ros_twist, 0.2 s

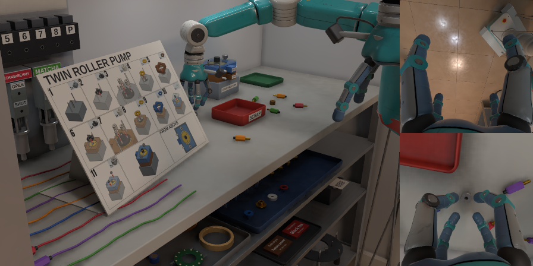R 567 -462 48, -1 -1 -100, 100 9 -1, 36, tips 0 -25 123, 24 0 124, 0 24 123, -25 0 123. L 418 280 266, 0 0 -100, 0 -100 0, 126, tips 0 73 123, 73 0 123, 0 -73 123, -73 0 123. Base. Camera 808 845 484, -18 -91 -37, -98 19 1

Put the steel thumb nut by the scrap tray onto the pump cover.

right_twist: {linear: {x: 0.000, y: 0.000, z: 0.000}, angular: {x: 0.00, y: 0.00, z: 0.00}}
right_gripper: {position: 0.036}
right_thumb: {thumb_x: 0.000, thumb_y: 0.000, thumb_z: 0.000}
right_index: {index_x: 0.000, index_y: 0.000, index_z: 0.000}
right_middle: {middle_x: 0.000, middle_y: 0.000, middle_z: 0.000}
right_ring: {ring_x: 0.000, ring_y: 0.000, ring_z: 0.000}
left_twist: {linear: {x: 0.000, y: 0.000, z: 0.000}, angular: {x: 0.00, y: 0.00, z: 0.00}}
left_gripper: {position: 0.126}
left_thumb: {thumb_x: 0.000, thumb_y: 0.000, thumb_z: 0.000}
left_index: {index_x: 0.000, index_y: 0.000, index_z: 0.000}
left_middle: {middle_x: 0.000, middle_y: 0.000, middle_z: 0.000}
left_ring: {ring_x: 0.000, ring_y: 0.000, ring_z: 0.000}
cmd_vel: {linear: {x: 0.000, y: 0.000}, angular: {z: 0.00}}
